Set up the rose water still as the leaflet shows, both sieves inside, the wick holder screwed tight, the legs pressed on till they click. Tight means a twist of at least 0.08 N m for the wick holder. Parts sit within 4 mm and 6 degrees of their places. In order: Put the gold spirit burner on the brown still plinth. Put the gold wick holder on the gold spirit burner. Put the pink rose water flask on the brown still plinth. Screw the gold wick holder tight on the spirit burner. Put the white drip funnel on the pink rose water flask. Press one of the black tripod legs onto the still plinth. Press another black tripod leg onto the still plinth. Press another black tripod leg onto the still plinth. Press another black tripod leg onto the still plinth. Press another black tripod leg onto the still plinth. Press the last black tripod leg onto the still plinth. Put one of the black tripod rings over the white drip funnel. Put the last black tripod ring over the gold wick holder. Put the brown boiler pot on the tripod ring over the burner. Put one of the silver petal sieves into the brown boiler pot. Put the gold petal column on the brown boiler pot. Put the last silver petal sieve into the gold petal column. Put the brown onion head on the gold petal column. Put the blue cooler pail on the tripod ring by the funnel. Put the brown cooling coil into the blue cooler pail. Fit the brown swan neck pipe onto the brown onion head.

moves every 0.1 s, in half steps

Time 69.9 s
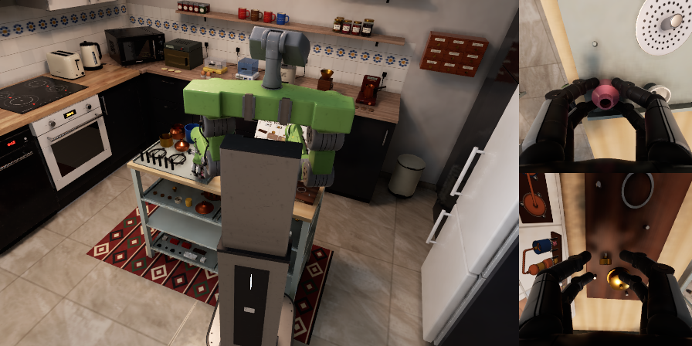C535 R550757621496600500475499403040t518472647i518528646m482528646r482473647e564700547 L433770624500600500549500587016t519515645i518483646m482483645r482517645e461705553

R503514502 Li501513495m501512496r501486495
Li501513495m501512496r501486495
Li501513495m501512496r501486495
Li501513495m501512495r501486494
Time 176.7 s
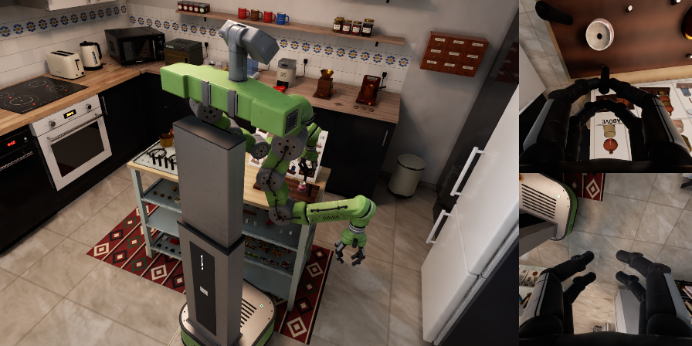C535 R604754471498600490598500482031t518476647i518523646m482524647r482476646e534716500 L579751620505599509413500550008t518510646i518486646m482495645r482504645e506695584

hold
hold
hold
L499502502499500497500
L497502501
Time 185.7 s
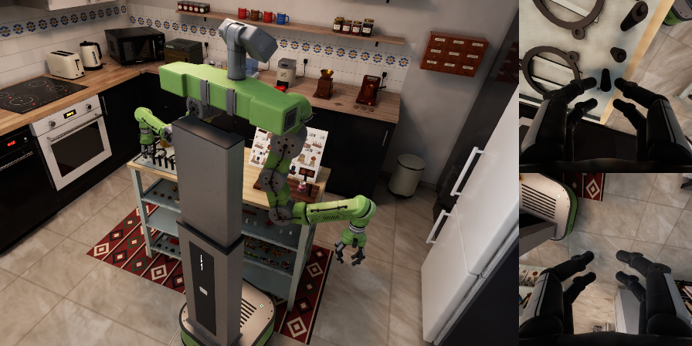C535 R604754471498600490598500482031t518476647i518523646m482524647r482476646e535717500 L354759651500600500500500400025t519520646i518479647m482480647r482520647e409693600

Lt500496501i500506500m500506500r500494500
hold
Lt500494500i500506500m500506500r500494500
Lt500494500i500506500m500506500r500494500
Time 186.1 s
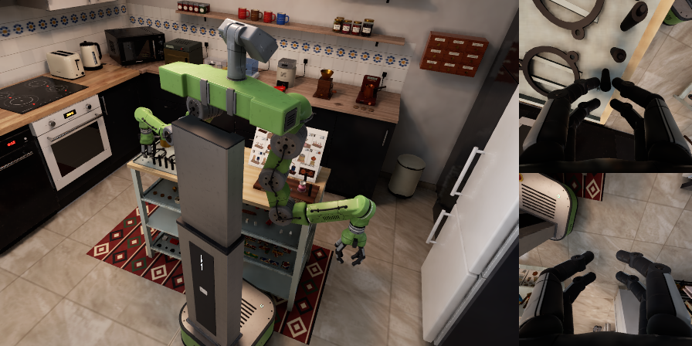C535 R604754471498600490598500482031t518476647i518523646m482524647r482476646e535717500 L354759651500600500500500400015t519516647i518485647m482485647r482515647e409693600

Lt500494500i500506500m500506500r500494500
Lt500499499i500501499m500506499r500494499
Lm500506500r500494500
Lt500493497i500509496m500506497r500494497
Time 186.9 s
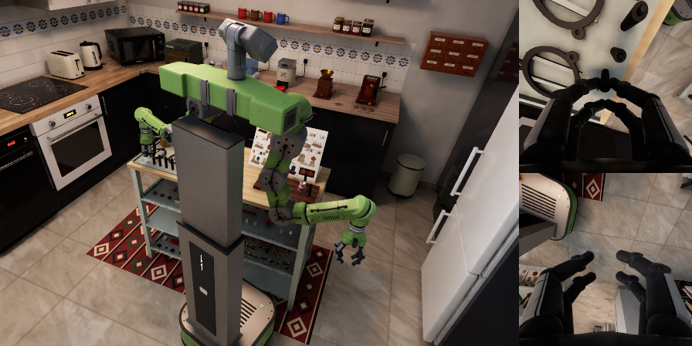C535 R604754471498600490598500482031t518476647i518523646m482524647r482476646e535717500 L354759651500600500500500400008t519511646i518487647m482495645r482505645e409693600

Lm500536473r500464473
hold
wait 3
L496506507
L494506506
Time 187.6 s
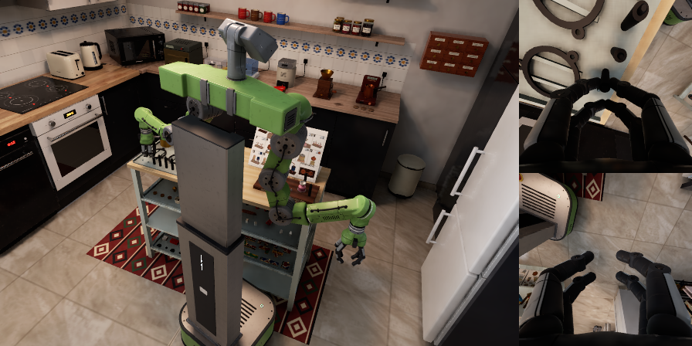C535 R604754471498600490598500482031t518476647i518523646m482524647r482476646e535717500 L354759651500600500500500400008t519511646i518487647m482495644r482505645e409693600

hold
hold
hold
L499486506
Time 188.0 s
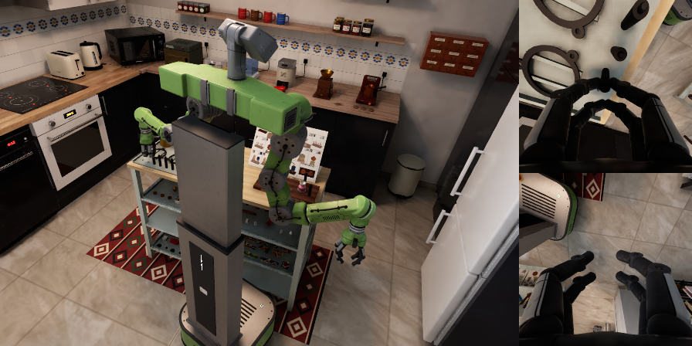C535 R604754471498600490598500482031t518476647i518523646m482524647r482476646e535717500 L354759651500600500500500400008t519511646i518487647m482495644r482505645e408693600

L500466507
L511444516
L529436529
L555442552498510499500
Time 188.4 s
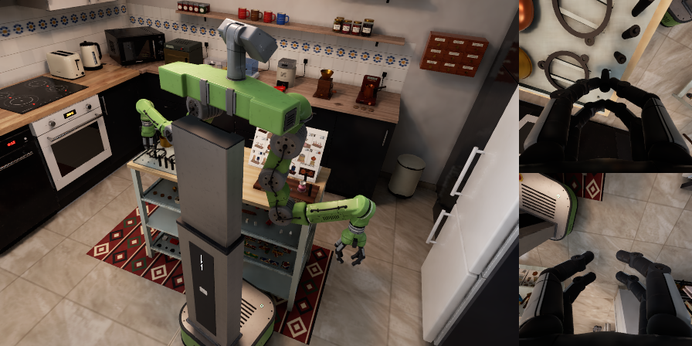C535 R603754471498600490598500482031t518476647i518523646m482524647r482476646e535717500 L358747654499600501499501400008t519511646i518487647m482495644r482505645e410693601

L577458573498522499500
L593480585498530499500
L597494587498532499500
L599504584498532499500
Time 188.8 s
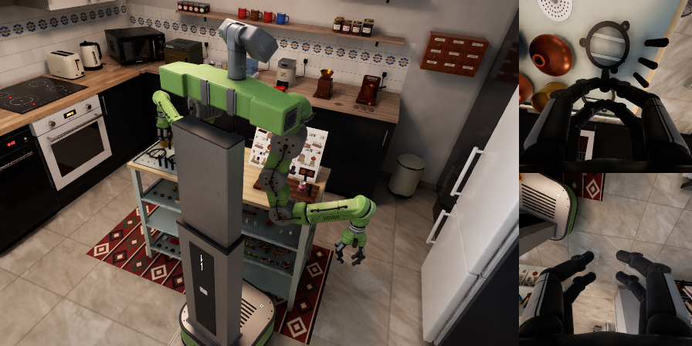C535 R604754471498600490598500482031t518476647i518523646m482524647r482476646e535717500 L377742670500600499478499402008t519511646i518487647m482495644r482505645e417691608

L603508577501530498500
L611510560501528498500
L618508544501526498500
L624506524500524500500
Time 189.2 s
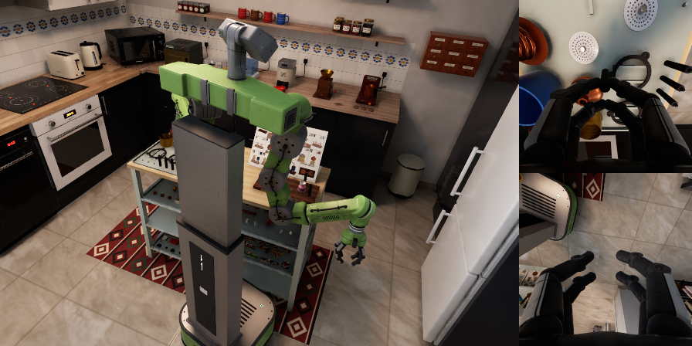C535 R604754471498600490598500482031t518476647i518523646m482524647r482476646e535717500 L401743681500600500459500409008t519511646i518487647m482495644r482505645e428692613

L626504509500524500500
L626504493499524497500
L624502482499522497500
L621502471498520499500
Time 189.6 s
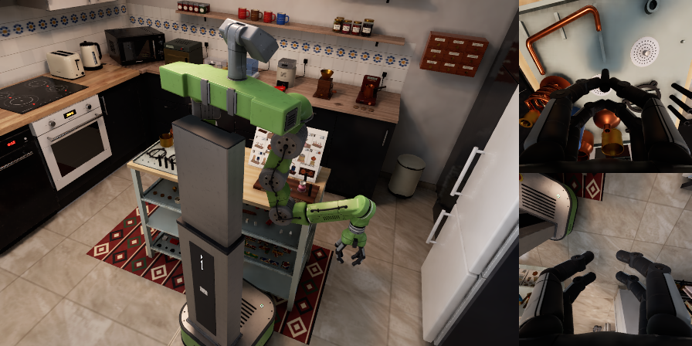C535 R604754471498600490598500482031t518476647i518523646m482524647r482476646e535717500 L427742678500600500445500416008t519511646i518487647m482495644r482505645e440698608

L620500465498518499500
L619500458498518499500
L617500454498518499500
Re507502497 L615500450498516499500e541504436
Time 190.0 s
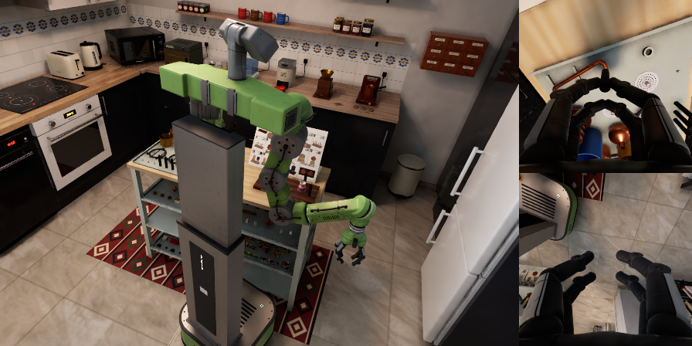C535 R604754471498600490598500482031t518476647i518523646m482524647r482476646e535717500 L452741668499600501435500424008t519511646i518487647m482495644r482505645e451703598

Re508504498 L614498448498514499500e538490434
Re509504496 L613498442498514499500e533484434
Re509504496 L609498440498514499500e527486437
Re509504496 L609498440498514499500e524484442
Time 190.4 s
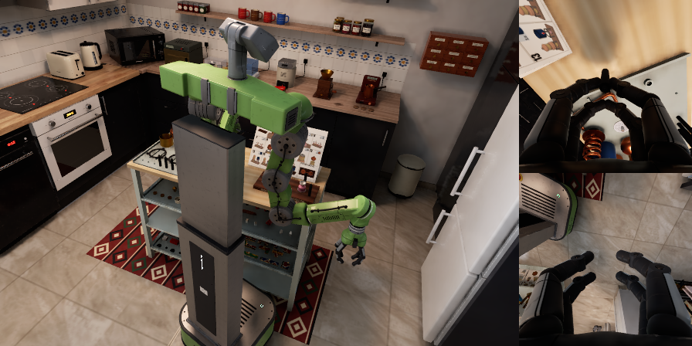C535 R604754471498600490598500482031t518476647i518523646m482524647r482476646e535718500 L475739655499600501427500431008t519511646i518487647m482495644r482505645e458701587

L610498438497516498500e521486450
Re508500498 L610498438497516498500e520486456
L609498440498516499500e521492461
L610498438498518499500e523496470
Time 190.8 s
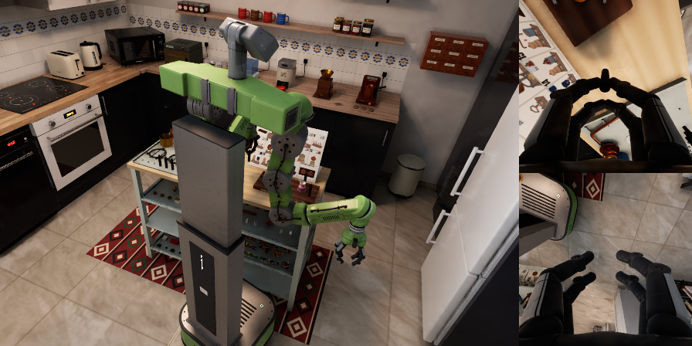C535 R604754471498600490598500482031t518476647i518523646m482524647r482476646e535718500 L498738642498600500420499440008t519511646i518487647m482495644r482505645e463698580

Re509502496 L610498438498518499500e526488473
L611498437498520499500e527486479
L611498437498520499500e533490485
L610498438499522497500
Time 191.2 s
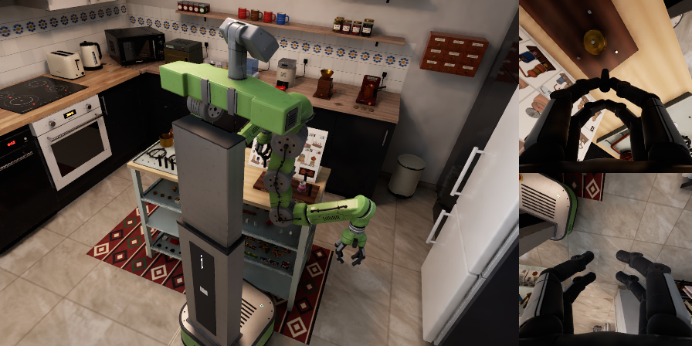C535 R604754471498600490598500482031t518476647i518523646m482524647r482476646e535718500 L521737628498600500412498452008t519511646i518487647m482495644r482505645e469696577

L608502437499526497500
L609506436497530498500
L608508434497538498500
L601518438498548496500
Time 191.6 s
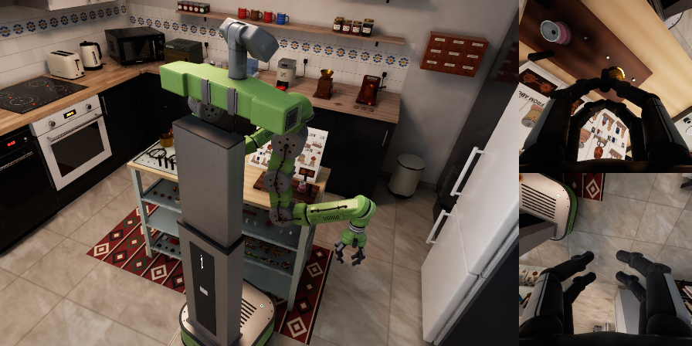C535 R604754471498600490598500482031t518476647i518523646m482524647r482476646e535718500 L543738614498600500403498475008t519511646i518487647m482495644r482505645e479696577

L590530440498554496500
L570546454499542497500
L549558469499524497500
L524558487
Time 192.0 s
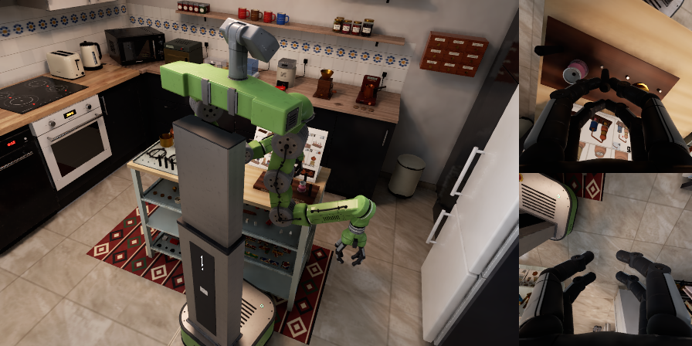C535 R604754471498600490598500482031t518476647i518523646m482524647r482476646e535718500 L556747604499600500400499500008t519511646i518487647m482495644r482505645e487698575

L508546498
L500528504
hold
hold
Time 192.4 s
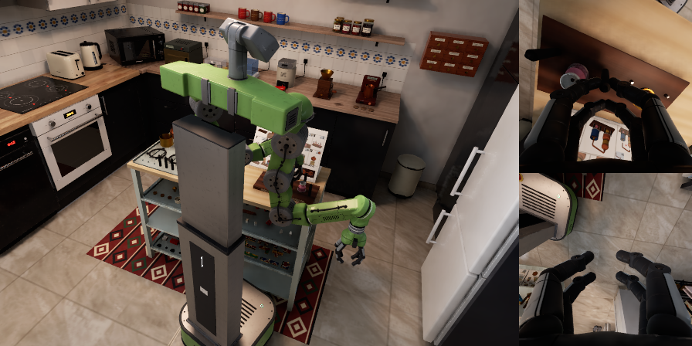C535 R603754471498600490598500482031t518476647i518523646m482524647r482476646e535718500 L557751604500600500400500500008t519511646i518487647m482495644r482505645e487700575

hold
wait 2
L501502505
hold
hold
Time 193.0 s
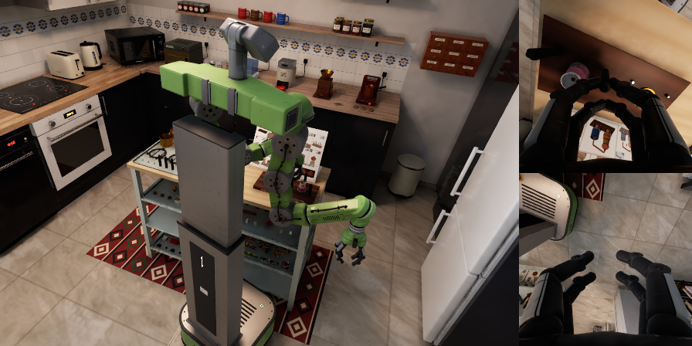C535 R604754471498600490598500482031t518476647i518523646m482524647r482476646e535718500 L557751604500600500400500500008t519511646i518487647m482495644r482505645e487700575

hold
L502502501
L503506502
L503508502501500498500
L502512504
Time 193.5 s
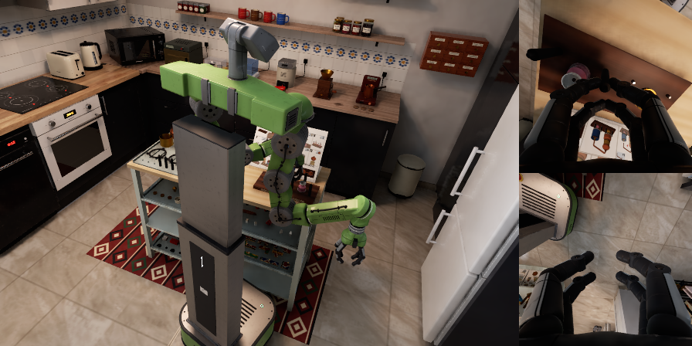C535 R604754471498600490598500482031t518476647i518523646m482524647r482476646e535718500 L557752604500600500400500500008t519511646i518487647m482495644r482505645e487700575

L501514503
L501514503
L499514502
L499514502
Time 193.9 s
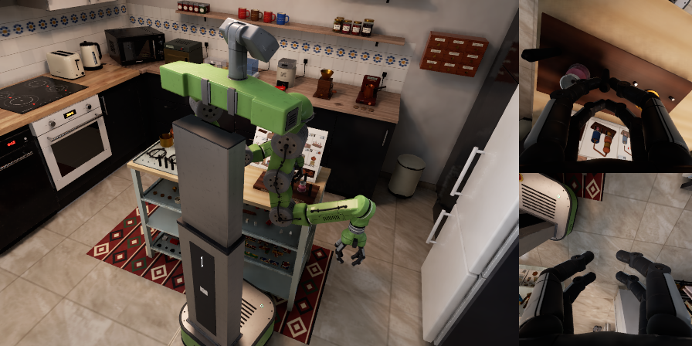C535 R604754471498600490598500482031t518476647i518523646m482524647r482476646e535718500 L558754604500600500400500500008t519511646i518487647m482495644r482505645e487701575

L500514504
L500514504
L501514503500500500500
L499516502
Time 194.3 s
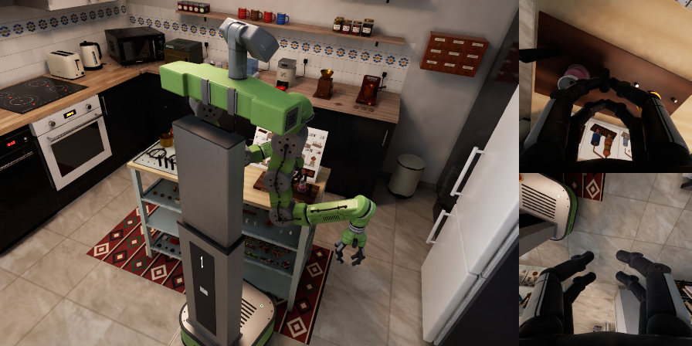C535 R603754471498600490598500482031t518476647i518523646m482524647r482476646e535718500 L558756604501600500400501500008t519510646i518487646m482495644r482505645e487701575

L499520502t499470482i501544471
L498524503i501544471
L500504504500500500500i501544471
hold
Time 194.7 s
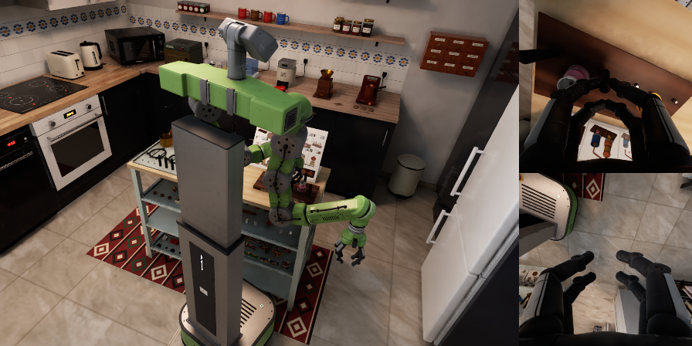C535 R603754471498600490598500482031t518476647i518523646m482524647r482476646e535718500 L557756604501600500400501500008t518511646i518487647m482495644r482505645e487701575

hold
hold
hold
hold
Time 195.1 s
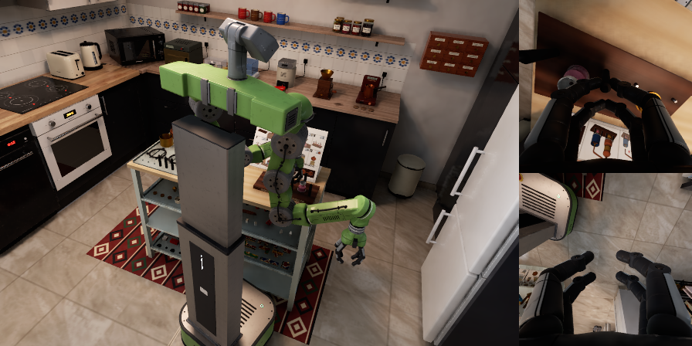C535 R603754471498600490598500482031t518476647i518523646m482524647r482476646e535718500 L558756604501600500400501500008t519511646i518488647m482495644r482505645e487701575

L501502503
hold
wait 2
L501504503t500471483i500540474m500533476r500467476
Lt500486494i500520491m500516491r500483491
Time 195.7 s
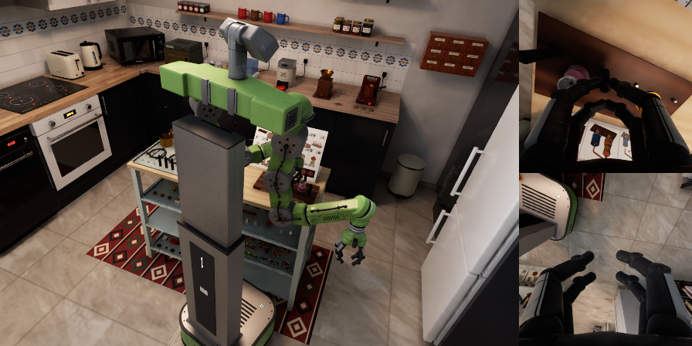C535 R604754471498600490598500482031t518476647i518523646m482524647r482476646e535718500 L557756604501600501400501500008t519511646i518488647m482495645r482505645e487702574

Lt500501500i500501500m500499500r500501500
Lt500501500i500499500m500498500r500502500
Lt500501500i500498500m500497500r500503500
L500504504t500501500i500498500m500497500r500503500
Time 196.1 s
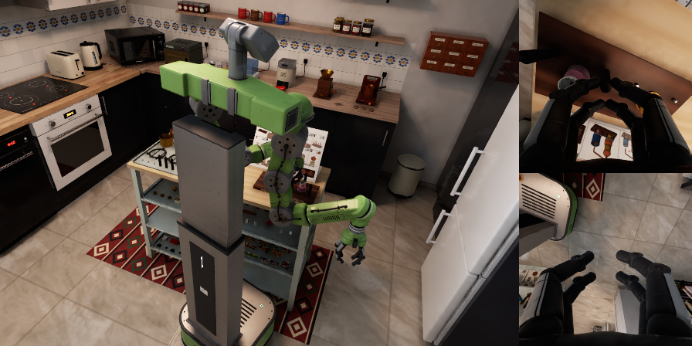C535 R604754471498600490598500482031t518476647i518523646m482524647r482476646e535718500 L558756604501600500400501500013t519514647i518486647m482492645r482508645e487701574

Lt500503500i500496500m500496500r500504500
Lt500508500i500493500m500489501r500512501
Lt500508499i500495499m500489501
Lt500504499r500509501
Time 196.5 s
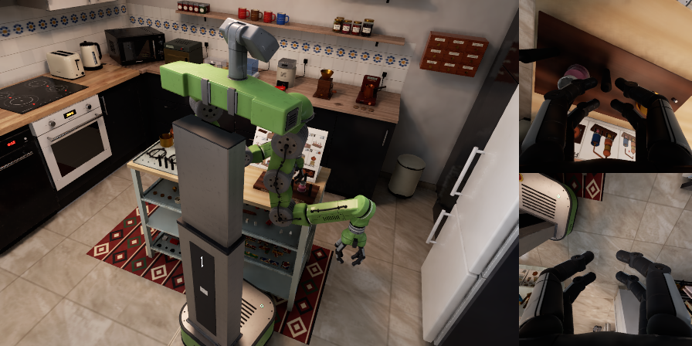C535 R604754471498600490598500482031t518476647i518523646m482524647r482476646e535718500 L558756604501600501400501500026t519522647i518480647m482482646r482518646e487701574

Lt500500499
L499486502499500502500t500498500
L498460503
L486436515
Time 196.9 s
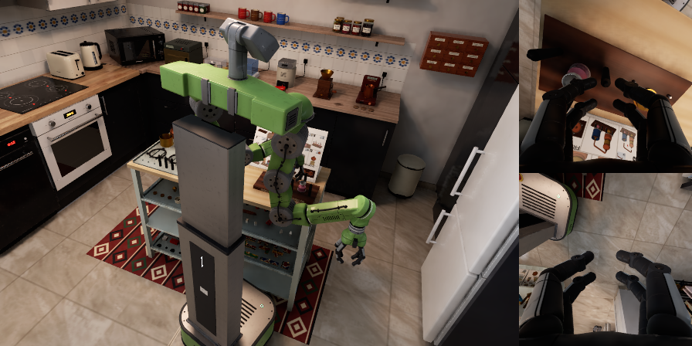C535 R604754471498600490598500482031t518476647i518523646m482524647r482476646e535718500 L557750604500600500400500500025t519520646i518480646m482480646r482520646e487700575

L468424530
L442434553500490500500
L418454574500476500500
L403476586498468499500
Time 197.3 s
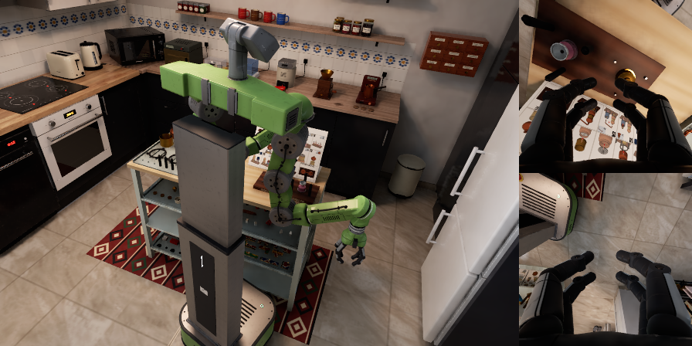C535 R604754471498600490598500482031t518476647i518523646m482524647r482476646e535718500 L544738615502600501401502490025t519520646i518480646m482480646r482520646e482697577

L400488591498466499500
L397496592499466502500
L395500588499468502500
L392502582500470500500
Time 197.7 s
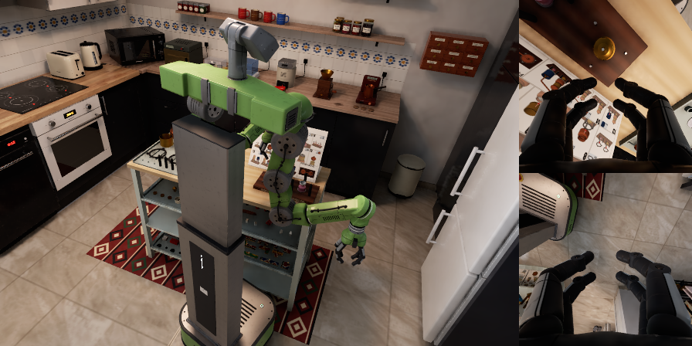C535 R604754471498600490598500482031t518476647i518523646m482524647r482476646e535718500 L523736633503600500406503467025t519520646i518480646m482480646r482520646e473697581

L387502579500472500500
L383502574500472500500e460494501
L380502567499470502500e462492498
L376504558501468503500e463496496
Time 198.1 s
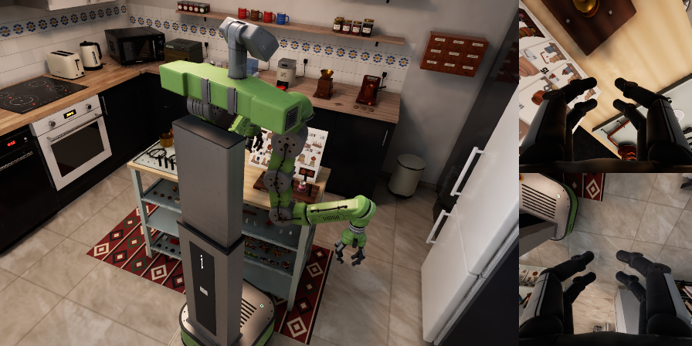C535 R603754471498600490598500482031t518476647i518523646m482524647r482476646e535718500 L499735647504600500414503448025t519520646i518480646m482480646r482520646e465697583

L376504551501468503500e464500494
L372506544501468503500e466500491
L369506538500468504500e466498491
L367506529500470504500e467498489
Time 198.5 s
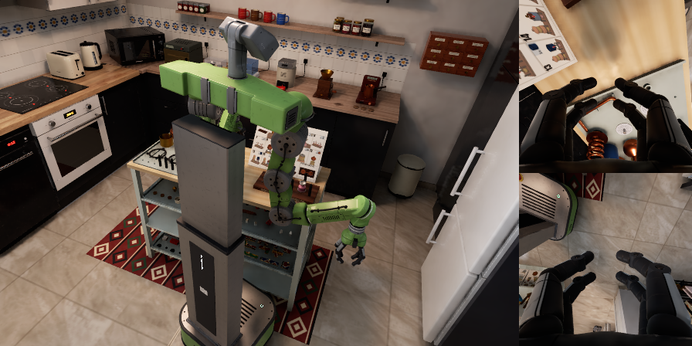C535 R604754471498600490598500482031t518476647i518523646m482524647r482476646e535717500 L473735654503600501428502430025t519520646i518480646m482480646r482520646e458697584

L366506524500470504500e467498489
L366506519500468504500
L366508517500468504500
L364510511501470503500
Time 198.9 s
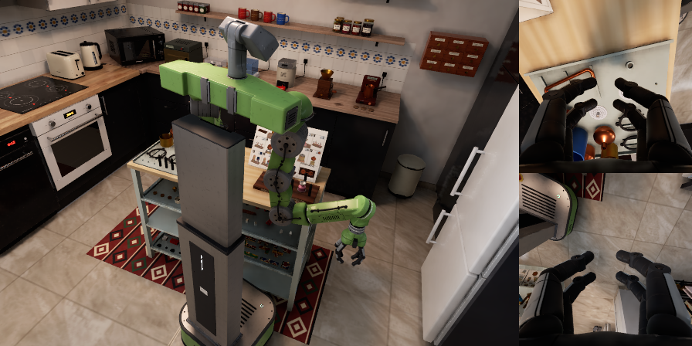C535 R604754471498600490598500482031t518476647i518523646m482524647r482476646e535717500 L445736657501600501445502416025t519520646i518480646m482480646r482520646e451696586

L366510505501470503500
L365510499500470504500
L364512497498472503500
L366514493499474502500
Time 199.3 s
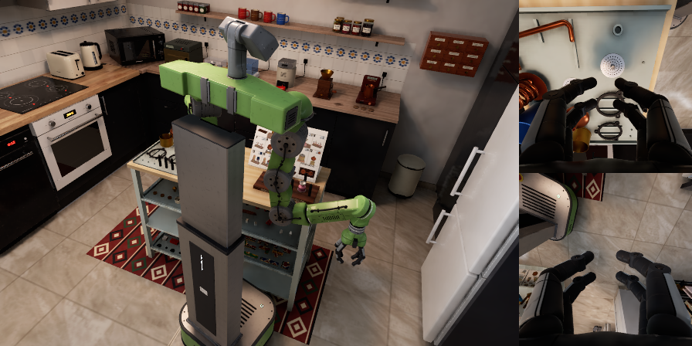C535 R604754471498600490598500482031t518476647i518523646m482524647r482476646e535717500 L418737656501600501463501407025t519520646i518480646m482480646r482520646e442696588

L366514489499474502500
L366514486499472502500
L368516483499472502500
L367520480499468502500
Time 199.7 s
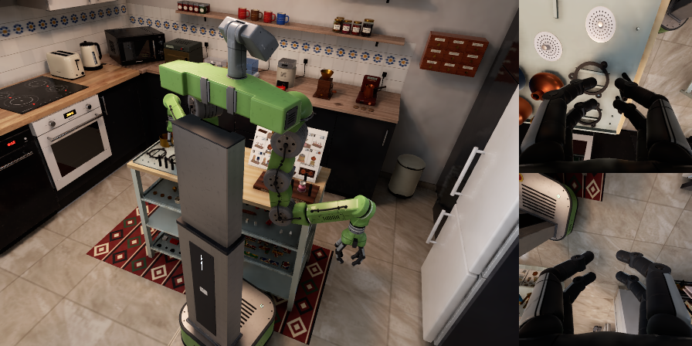C535 R604754471498600490598500482031t518476647i518523646m482524647r482476646e535717500 L390739652501600500482500402025t519520646i518480646m482480646r482520646e431695592

L370524479499466502500
L379528483499472502500
L394534485501482503500
L424542491
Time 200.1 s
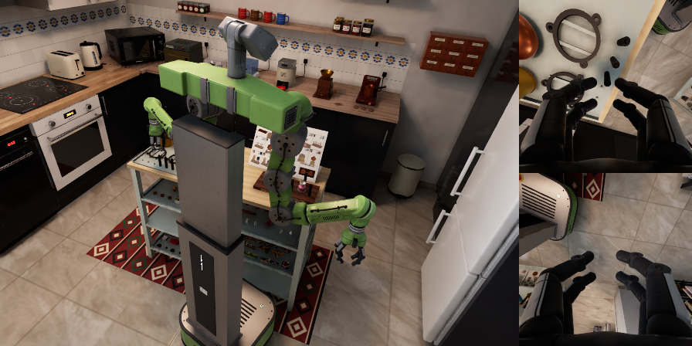C535 R603754471498600490598500482031t518476647i518523646m482524647r482476646e535717500 L367744648501600500500500400025t519520646i518480646m482480646r482520646e419693595

L458548496
L483536501
L495520504
hold
